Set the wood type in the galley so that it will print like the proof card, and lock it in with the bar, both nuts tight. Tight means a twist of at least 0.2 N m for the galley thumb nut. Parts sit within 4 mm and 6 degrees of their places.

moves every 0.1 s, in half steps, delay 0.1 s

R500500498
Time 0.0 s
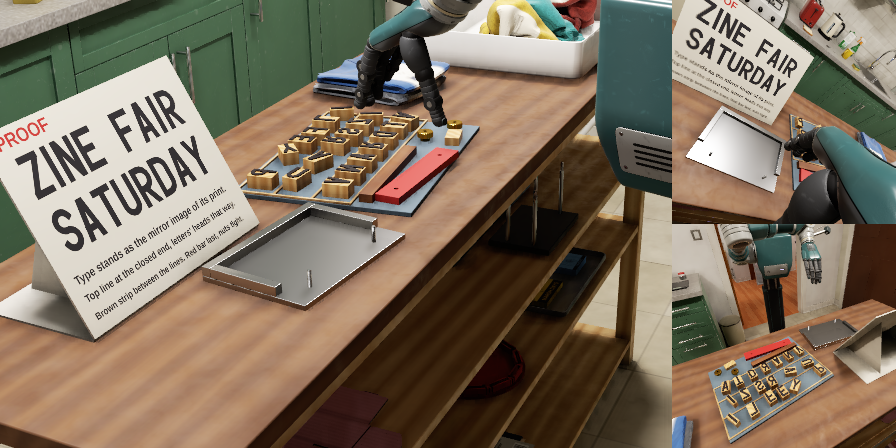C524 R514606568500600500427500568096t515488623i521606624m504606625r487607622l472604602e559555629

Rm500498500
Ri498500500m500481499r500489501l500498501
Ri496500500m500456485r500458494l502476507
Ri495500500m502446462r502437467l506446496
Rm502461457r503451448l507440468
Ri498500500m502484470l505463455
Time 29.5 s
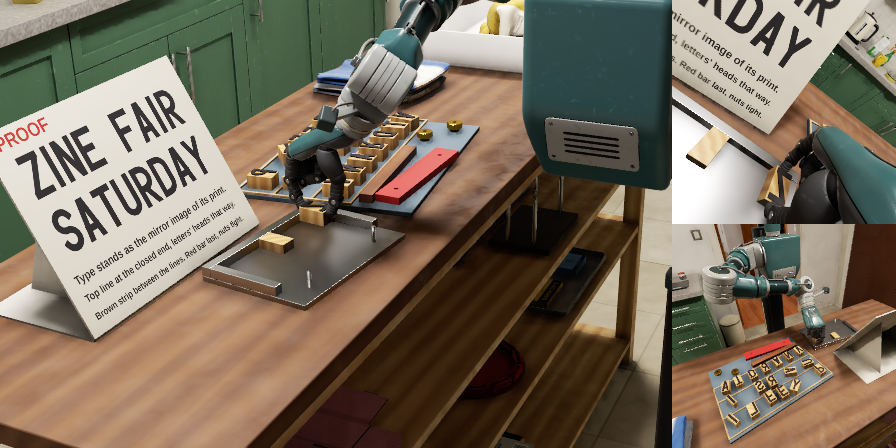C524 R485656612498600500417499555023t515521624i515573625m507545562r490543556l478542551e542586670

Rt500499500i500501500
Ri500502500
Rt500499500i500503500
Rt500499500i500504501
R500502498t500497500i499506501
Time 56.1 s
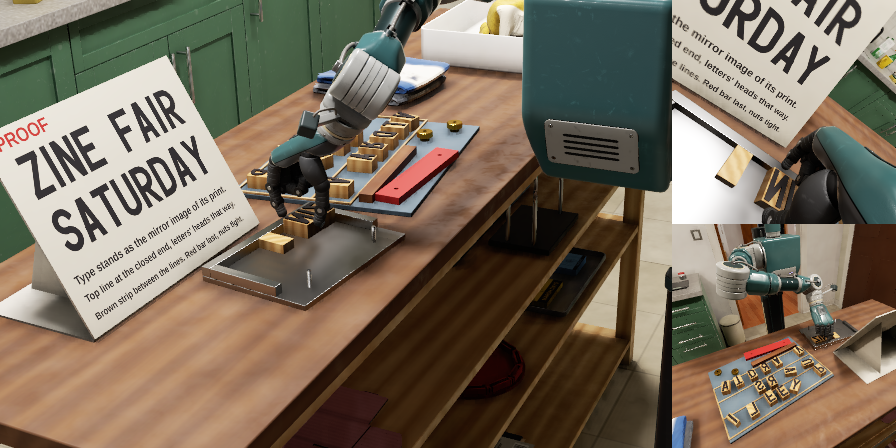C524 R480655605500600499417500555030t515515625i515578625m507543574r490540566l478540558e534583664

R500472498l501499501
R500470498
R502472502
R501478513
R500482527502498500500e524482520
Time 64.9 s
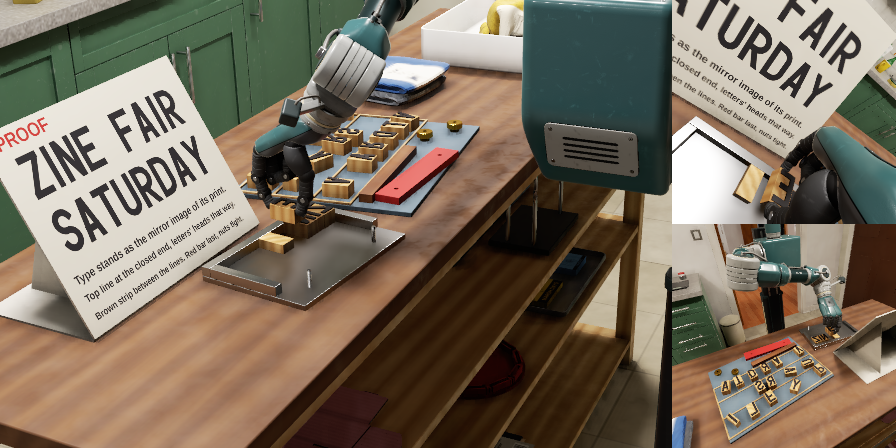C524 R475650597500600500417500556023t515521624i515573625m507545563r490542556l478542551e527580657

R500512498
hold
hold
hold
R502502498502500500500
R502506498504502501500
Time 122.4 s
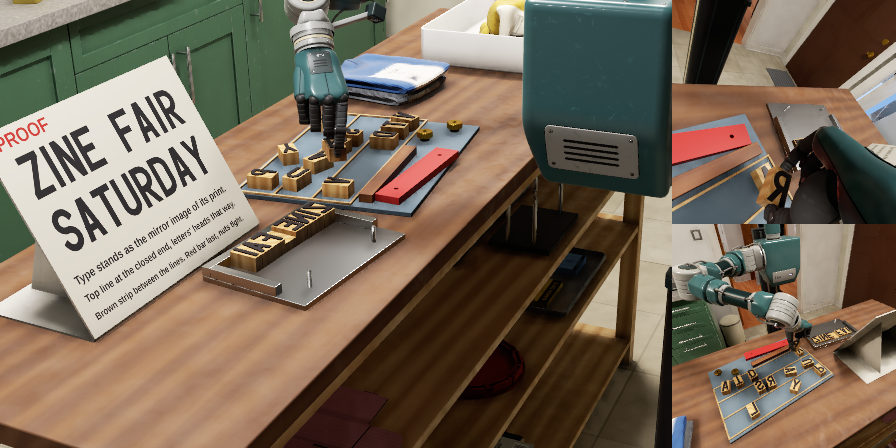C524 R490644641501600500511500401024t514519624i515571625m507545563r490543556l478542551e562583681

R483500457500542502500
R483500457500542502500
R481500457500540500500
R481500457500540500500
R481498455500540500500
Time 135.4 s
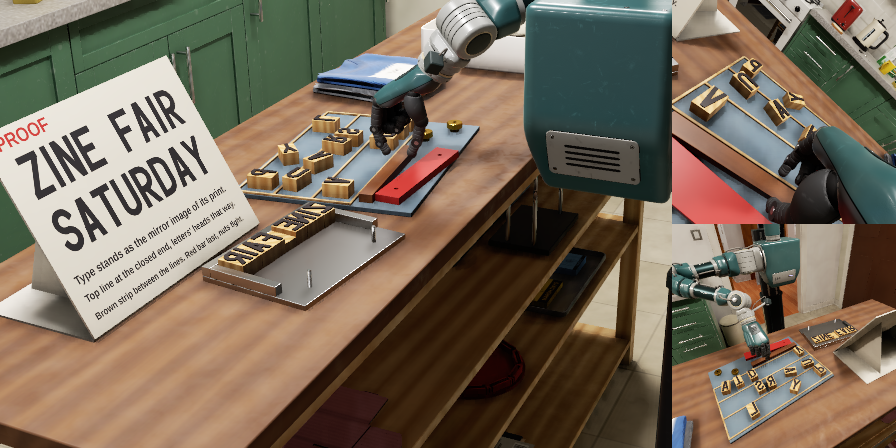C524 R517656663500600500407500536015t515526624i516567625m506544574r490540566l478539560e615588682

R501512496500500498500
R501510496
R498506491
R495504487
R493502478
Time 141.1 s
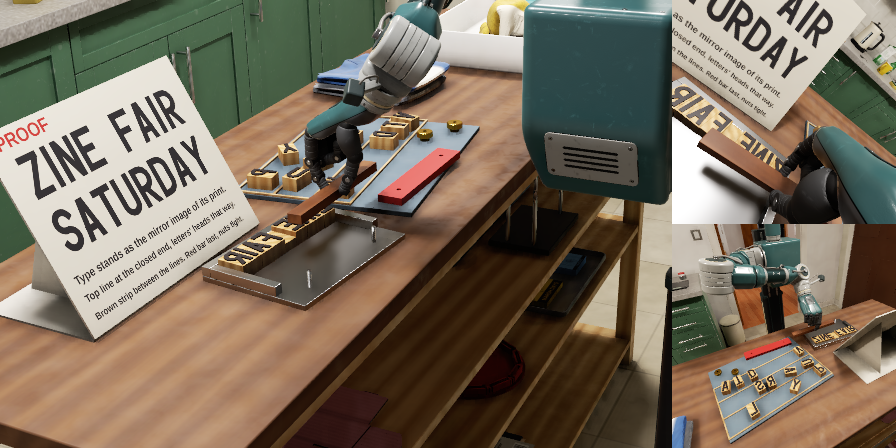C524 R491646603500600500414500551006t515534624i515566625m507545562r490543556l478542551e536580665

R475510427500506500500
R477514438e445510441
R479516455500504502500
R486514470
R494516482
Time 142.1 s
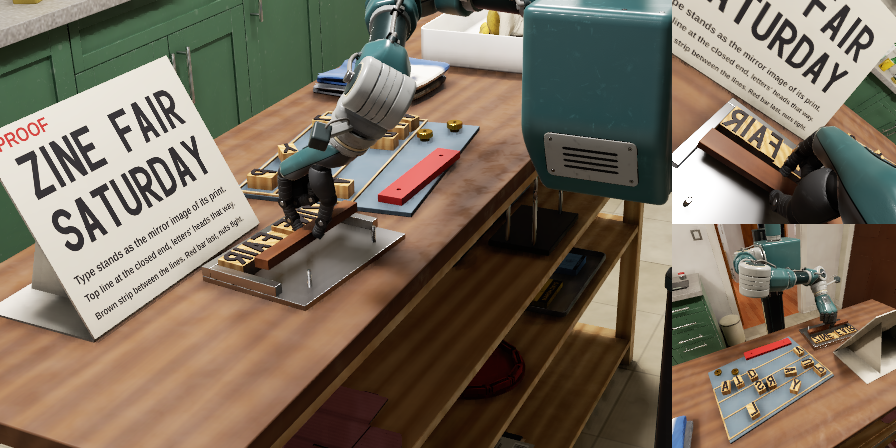C524 R484653586500600499417500555006t515534624i515565625m507545562r490543556l478542551e522586651

hold
hold
R500502498500502500500
R500506498500504502500
R501508496500504502500
R503508497500502502500
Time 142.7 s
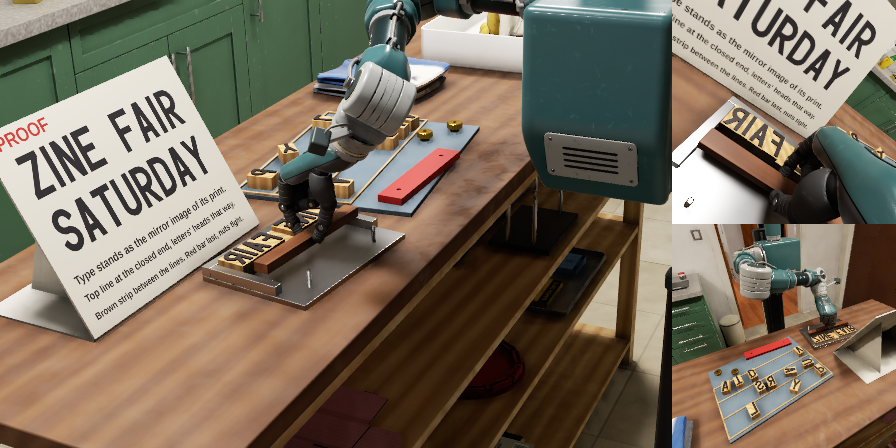C524 R484655586499600499418500557006t515534624i515565625m507545562r490543556l478542551e522587651

R502506498
hold
R502502498
hold
R503504497
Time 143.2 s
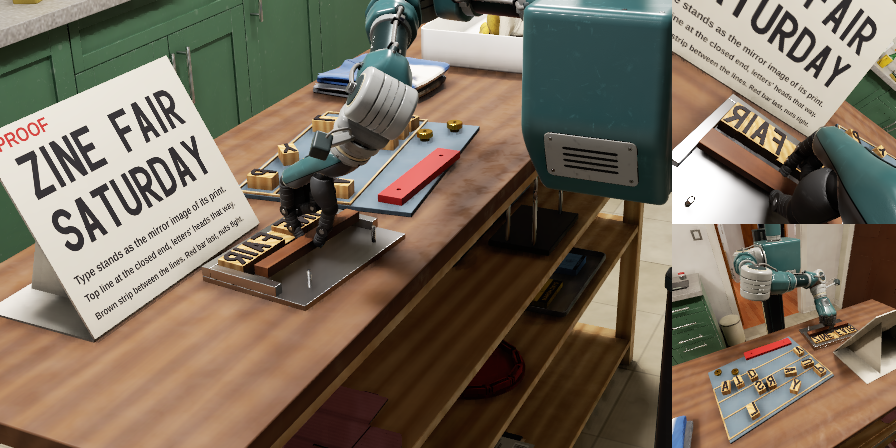C524 R484656586498600499418499557006t515534624i515565625m507545562r490543556l478542551e522588651

R502506498502500498500
R500508498
R501510496502500498500
R501510496502500498500
hold
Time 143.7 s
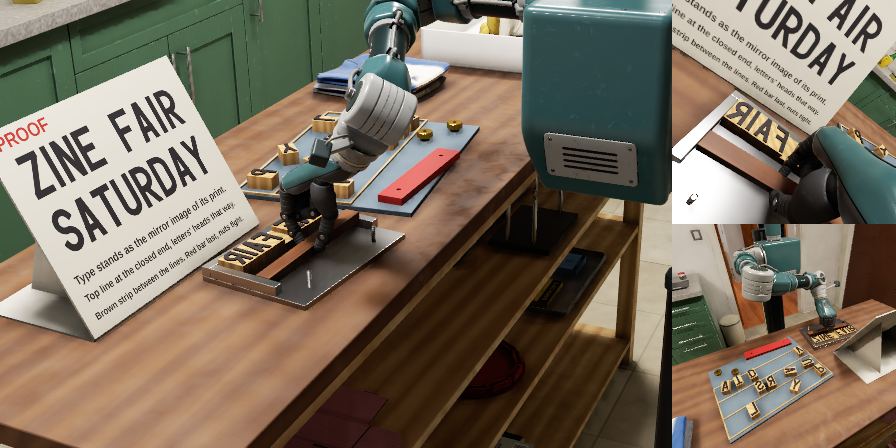C524 R484658586500600500418500557006t515534624i515565625m507545562r490543556l478542551e521589650

R498504498
hold
hold
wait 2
R502502498t501512496i503485496
Rt500504499i501495499
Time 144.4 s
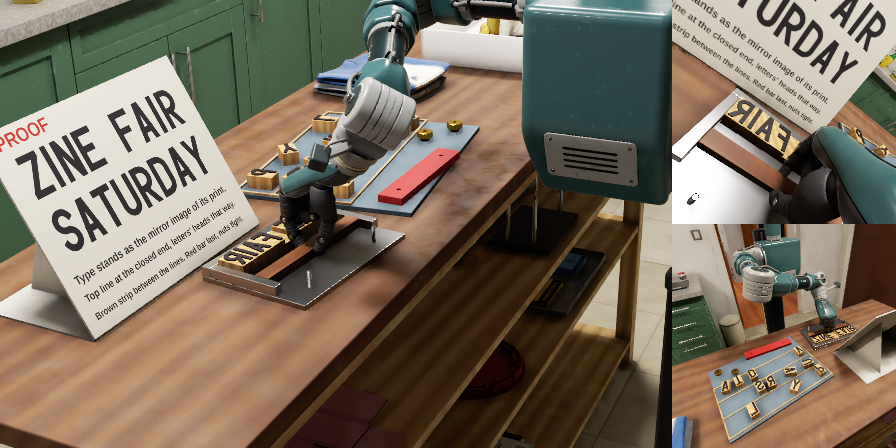C524 R484659586500600501418500557006t515534624i515566625m507545562r490543556l478542551e521590650

Rt500499500i500501500
Rt500499500
Rt500499500i500502500
Rt500498500i500502500
Rt500497500i500503500
Ri500502500
Rt500495500i499500500m500499505r500498504l500500503
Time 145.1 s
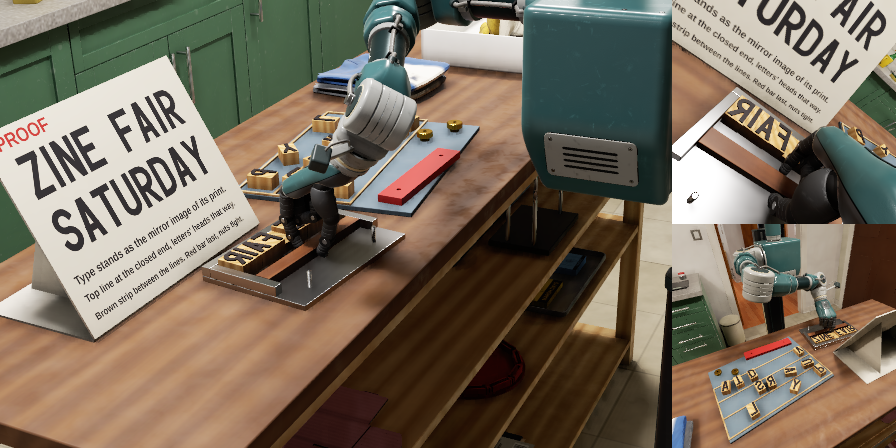C524 R484659586500600501418500557013t515530624i515570625m507545562r490543556l478542551e521590650

Rt500495500i500499500m500498507l500499503
R501498496502500502500m500498507r500498507l501498506
R501496496510500512500m500498504r500499504l500499503
R503494497517498524500m500499503r500500504l500500503e481490473
R502494498522498531500m500500502r500500502l500500502
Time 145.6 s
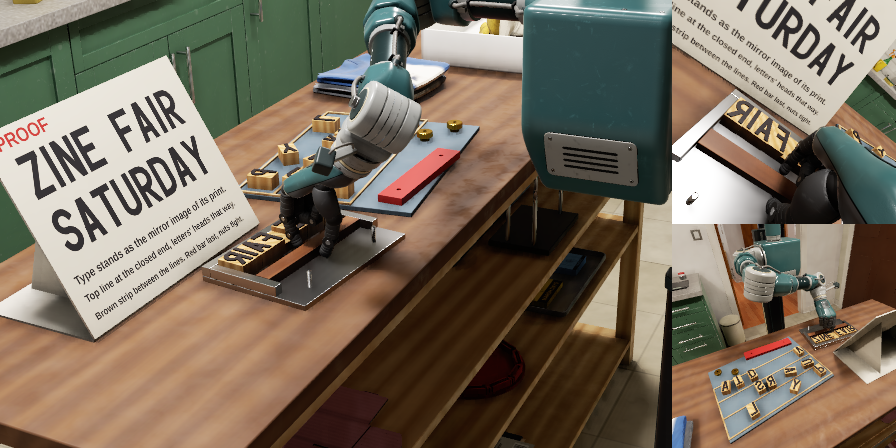C524 R484658586492599506418490556016t515525624i515570625m507542571r490541563l478540557e520589647

R502494500522498531500m500500502r500500502
R495496503516500522500m500501502r500500502
R491496504510500512500l501500501
R486498507
R486500509m499501501r500499500l500499501
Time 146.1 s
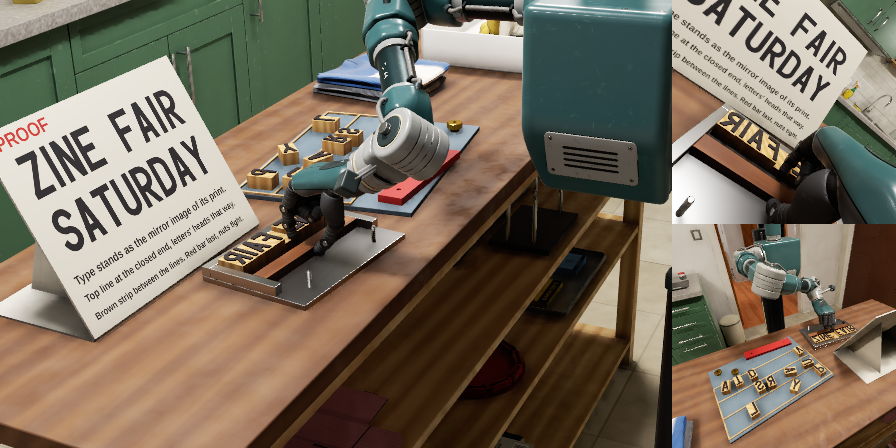C524 R482657588476595517421470553017t515525624i515570625m507543573r490541566l479540559e517589643

R486500509
R489498506e503490505
R493498503
R496500499
R498502500
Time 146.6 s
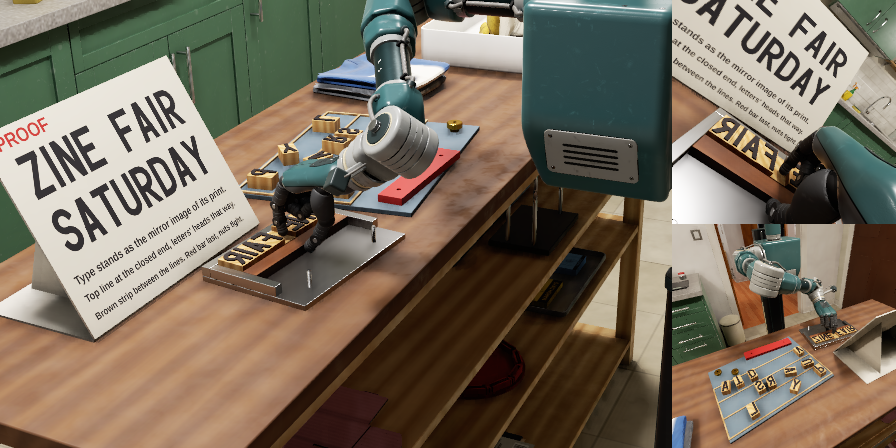C524 R479657590476595517421470553017t515525624i515570625m506543574r490540566l478539560e517587644

hold
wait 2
R498500498t501500501
R498502500
hold
hold
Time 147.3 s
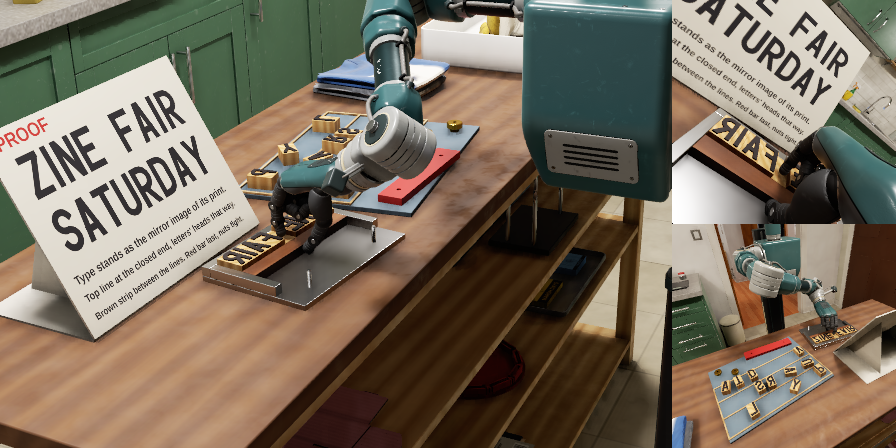C524 R479657590476595517421470553018t515523625i515570625m506543574r490540566l478539560e518587644

hold
R503496495
R506492493500500500500t500501499
R506482493493500492500
R505474495489500483500
R500466500484500478500
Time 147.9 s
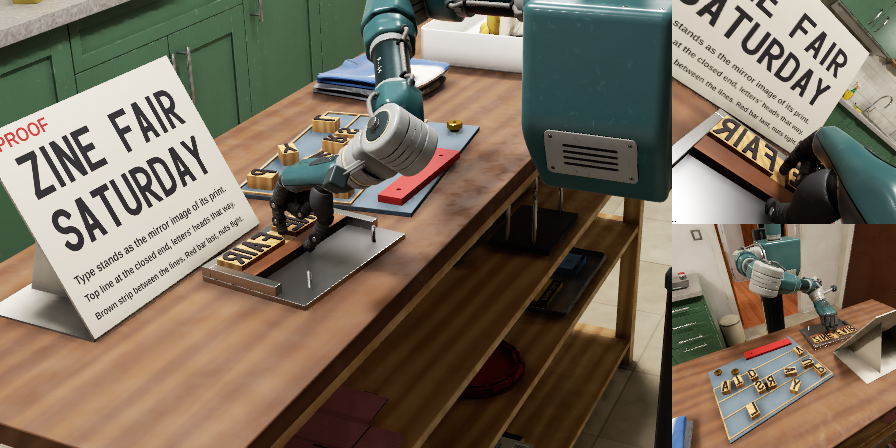C524 R479655589479597515420475554017t515525624i515570625m506543574r490540566l478539560e519586646

R495466503483500476500
R493466515481500475500e534474542
R493470523483500476500t500499500
R498476528489498485500
R504484529i500501500
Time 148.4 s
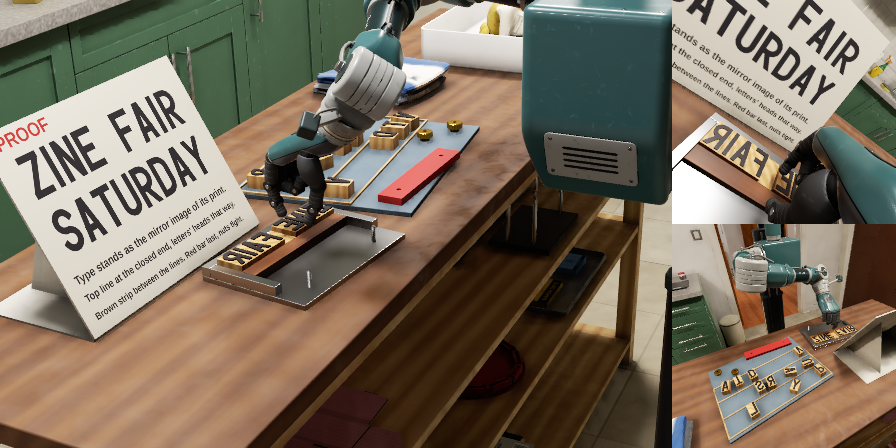C524 R479648592499600500417499556017t515524624i515570625m506543574r490540566l478539560e526581656

R508492537500498500500
R512492548502496500500t500498500i500501500
R516494569
R518496586500494500500t500498500i500502500e580492564
R520498596500494500500
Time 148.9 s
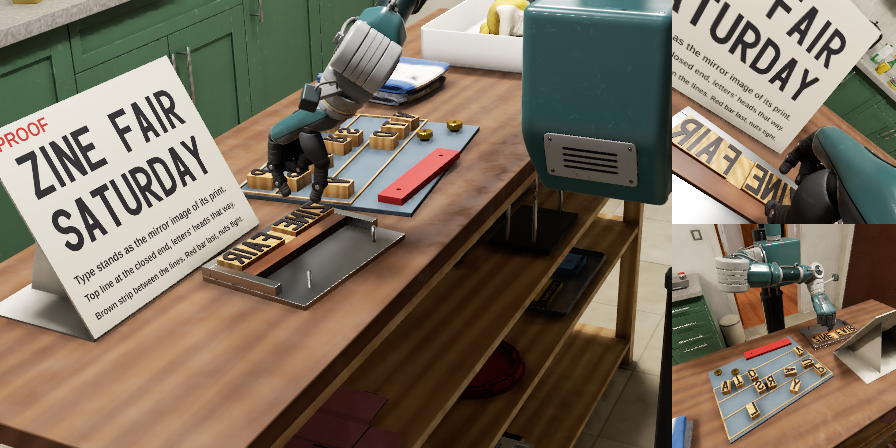C524 R481645606500600500416500554020t515522624i515571625m506544574r490540566l478539560e539579668

R522498597500492500500t500498500i500502500
R522502599500494500500e603502555
R522504599500494500500t500497500i500502500
R520502598500494500500
R518502598502492500500t500497500i499502500
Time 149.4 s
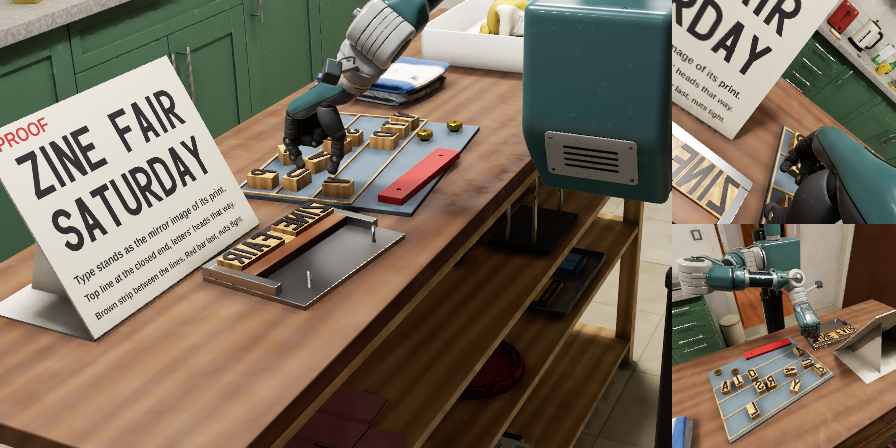C524 R486646631500600499412501548024t515520624i516574625m506544574r490540566l478539560e565580681

R517498600502494500500e595504523
R517498600500494500500t500498500i500503500
R517498600500494500500i500502500
R518500598500492500500
R519498600500494500500e571504503
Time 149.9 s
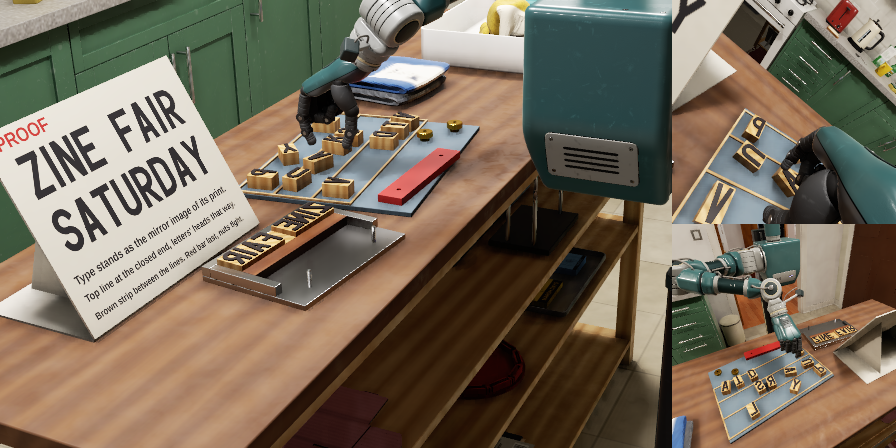C524 R491646657500600500410501543028t515517624i515577625m506544574r490540566l478539560e586582685

R519494602500494502500
R520494596502494502500
R522500589502494500500
R518506578502494500500
R512510566500496500500
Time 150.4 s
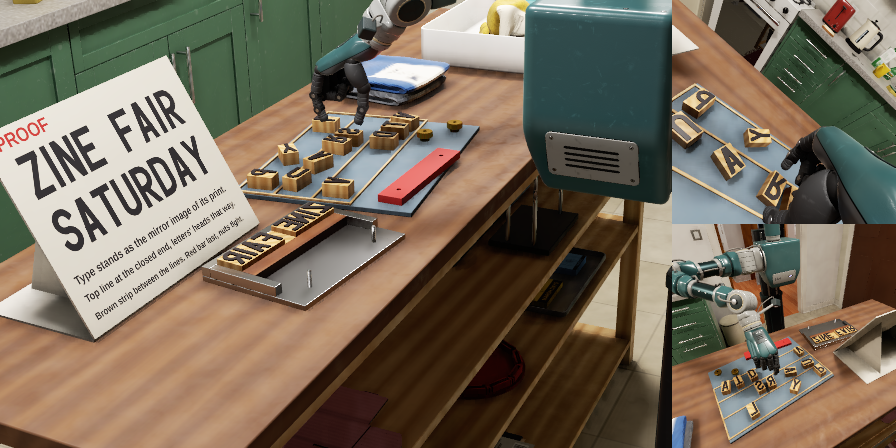C524 R495646681500600500407500538029t515517624i515577625m506544574r490540566l478539560e599584685

R508514547
R508514530500498500500e506500499
R503518513
R501520504
R499522496
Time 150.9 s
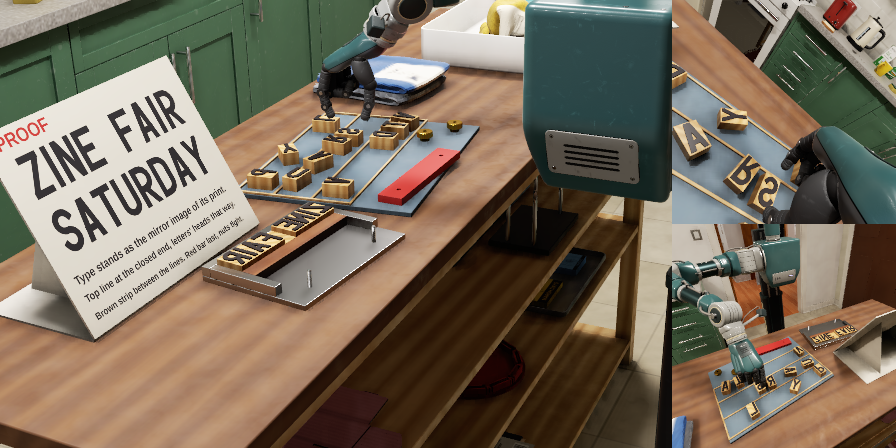C524 R497650691500600499407500536029t515517624i515577625m506544574r490540566l478539560e600584685

R501516496
hold
R503502497
hold
hold
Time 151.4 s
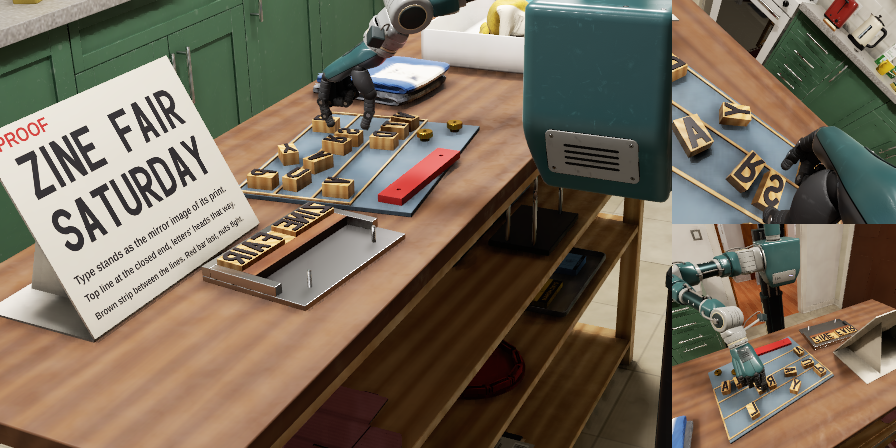C524 R497653691500600499407500536029t515517624i515577625m506544574r490540566l478539560e600585685

hold
R500502498
R502506498
R503510497502500500500
R503512497
R501512496
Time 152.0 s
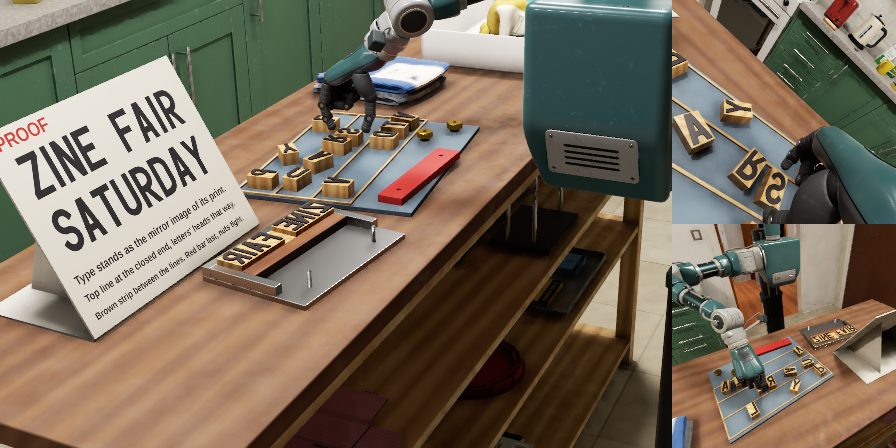C524 R497655691500600500407500536029t515517624i515577625m506544574r490540566l478539560e600586685

R501512496
R501508496
R501506496
hold
hold
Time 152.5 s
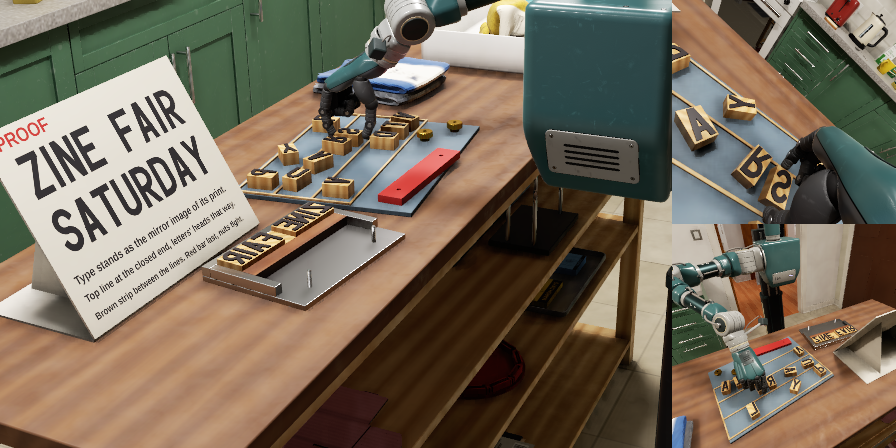C524 R497657691500600500407500536029t515517624i515577625m506544574r490540566l478539560e600586685

hold
Rt500505500i500495500
hold
Ri500495500
Rt500501500i500498500
Rt501505500i501494499m500500499r500501499l501500499
Rt501509499i501490498m501500497r500500497l501500497
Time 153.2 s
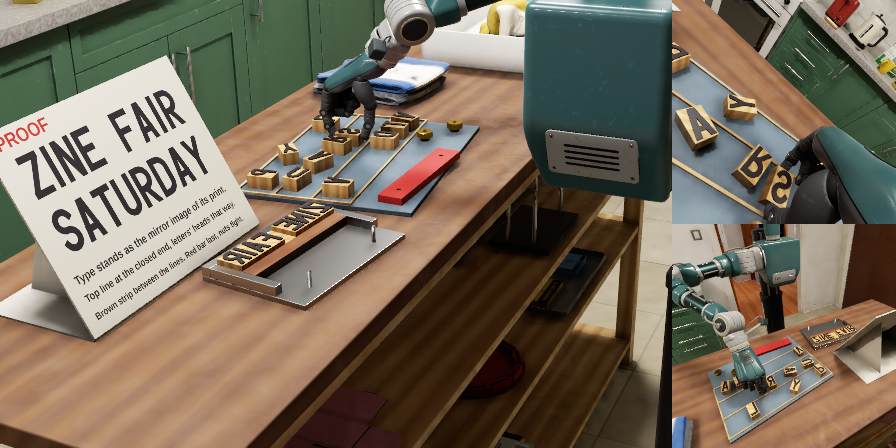C524 R497657691500600500407500536024t515520624i515574626m506543574r490540565l479539559e600586685

Rt501511498i501488498
Rt501512498i501488498m500500497r500500497l501500497
Rm500500497r500500497l501501497
Rm500500497r500500497
Rm500500497r500500497l500500498
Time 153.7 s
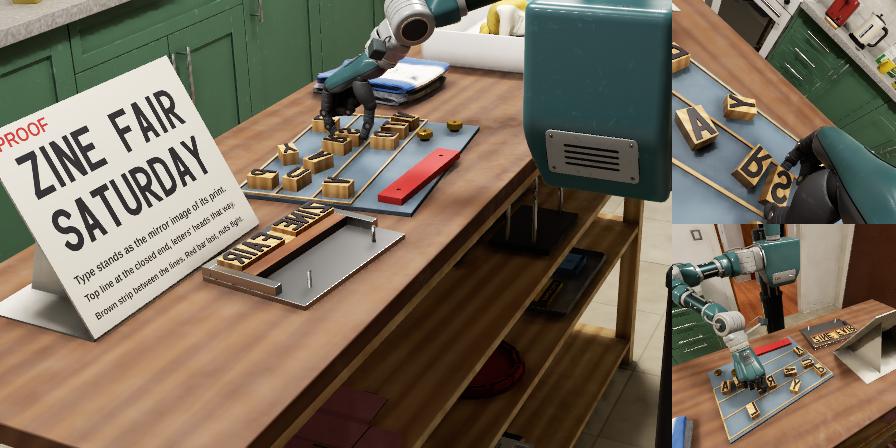C524 R497657691500600500407500536023t515521624i515573625m506544569r490540561l480540555e600586685

R502498498m500500497r500501497l500500498
R502494500
R500488500m500500497r500501498l500501498
R498478498
R498472498
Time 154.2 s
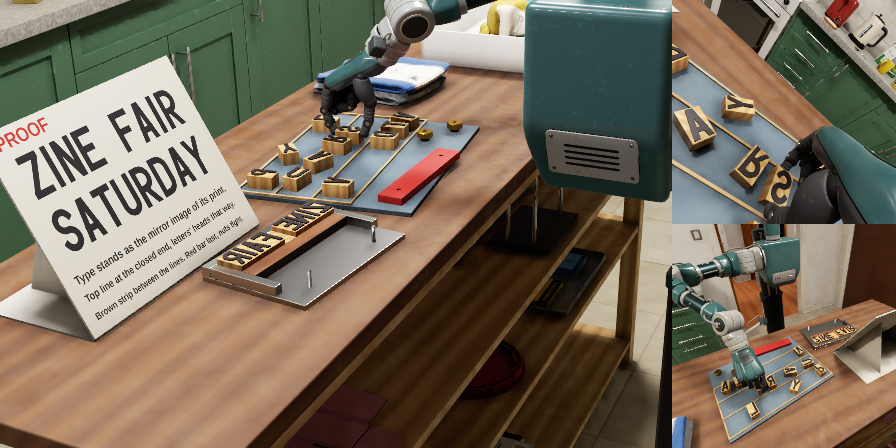C524 R497655691500600500407500536023t515521624i515573625m506544564r490541557l479540552e600586685

R498466498m500501498r499501499l500501499
R498464498
R501468488
R503476476500502500500r500502499l500501500
R503480456500504500500
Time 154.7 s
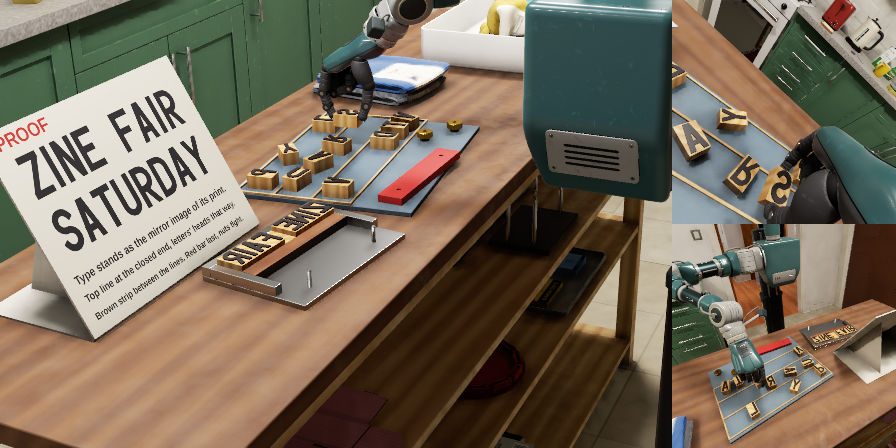C524 R497648689500600500407500536023t515521624i515573625m506545562r490542556l478541551e601584685

R505482440e496490499
R504486423500504500500
R505492413500506500500
R504496405500508498500
R503496400500508498500
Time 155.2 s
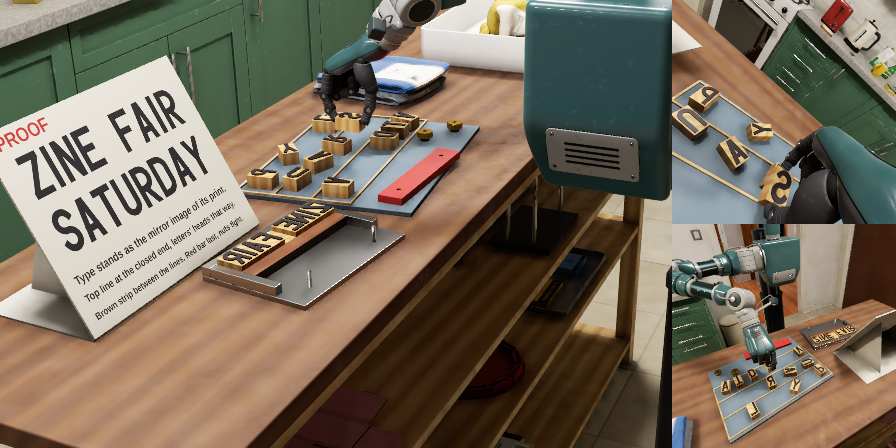C524 R498645671500600500409500541023t515521624i515573625m506545562r490543556l478542551e599583685

R500496396500508500500e456490503
R501498394500508500500
R500496396500506500500
R500496396498506500500e429490495
R500498396498508500500
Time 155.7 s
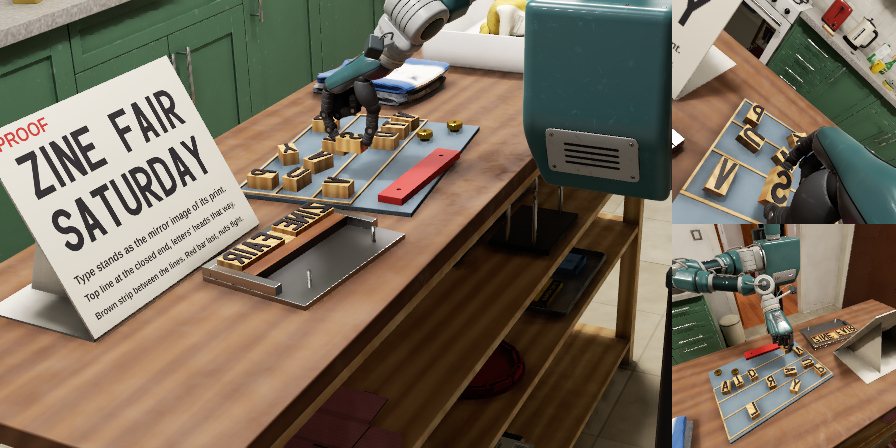C524 R498644645500600500411500546023t515521624i515573625m506545562r490543556l478542551e584581685

R503504394500508498500
R503502394500508498500
R503500394500508500500e394492471
R504502398500506500500
R504504405500506500500
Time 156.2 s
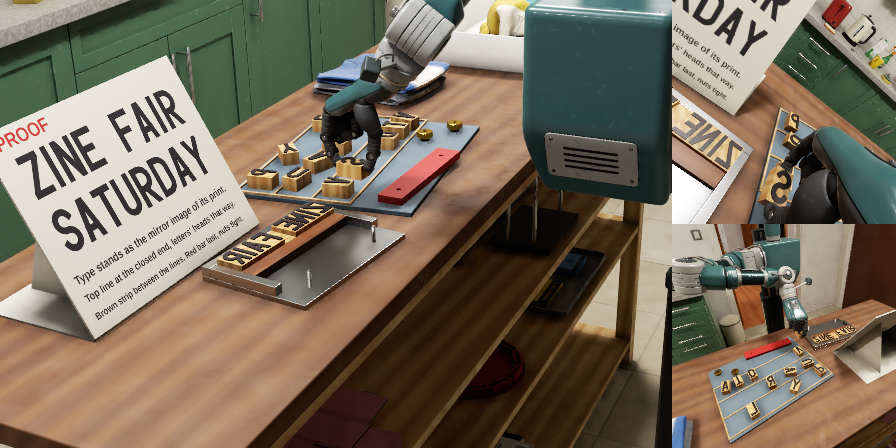C524 R499645620500600500415500552023t515521624i515573625m506545562r490543556l478542551e558579678

R502506416500506500500
R501508429500506500500
R501510447e444506465
R502512464
R500516482
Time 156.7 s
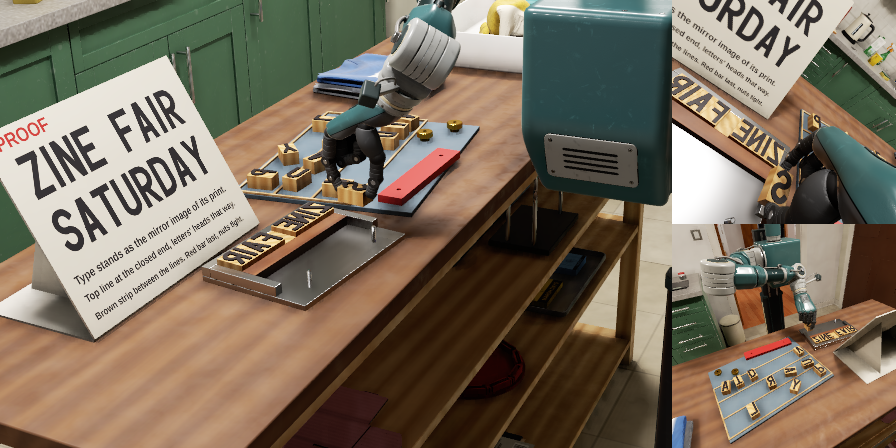C524 R499647604500600500417500556023t515521624i515573625m506545562r490543556l478542551e540581668

R500520492
R498516498
R499512496
hold
hold
